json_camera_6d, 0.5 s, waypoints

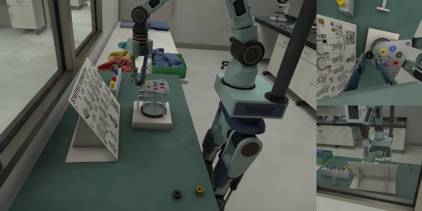R -89 -119 1063, -7 86 50, 88 -18 44, 26. Base. Camera 642, 8 -86 -50
{"arm": {"position": [-0.089, -0.119, 1.063], "rotation": [-0.473, -0.475, 0.742, 0.878, -0.182, 0.442], "gripper": 0.026}, "base": [0.000, 0.000, 0.000]}

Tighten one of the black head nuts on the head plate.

{"arm": {"position": [-0.089, -0.119, 1.064], "rotation": [-0.473, -0.475, 0.742, 0.878, -0.182, 0.442], "gripper": 0.038}, "base": [0.000, 0.000, 0.000]}
